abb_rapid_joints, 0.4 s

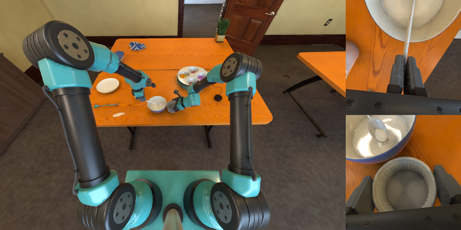R joints -4 59 95 79 31 37, 624 5 40, 25 78 -58, 95 -31 0, 89. L joints -6 40 109 -28 36 128, 609 216 125, 0 -7 -100, -99 -14 1, 6. Camera 42 0 750, 57 0 -82, 0 -100 0
T_ROB_R: MoveAbsJ [-3.7,58.6,95.5,79.4,31.5,36.6], vmax, fine, tool0;
T_ROB_R: g_MoveTo 89.2;
T_ROB_L: MoveAbsJ [-5.7,40.4,109.1,-27.9,35.6,127.6], vmax, fine, tool0;
T_ROB_L: g_MoveTo 5.8;

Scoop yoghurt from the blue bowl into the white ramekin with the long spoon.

T_ROB_R: g_MoveTo 79.5;
T_ROB_L: MoveAbsJ [-3.2,40.0,107.3,-13.8,32.4,112.9], vmax, fine, tool0;
T_ROB_L: g_MoveTo 0.0;
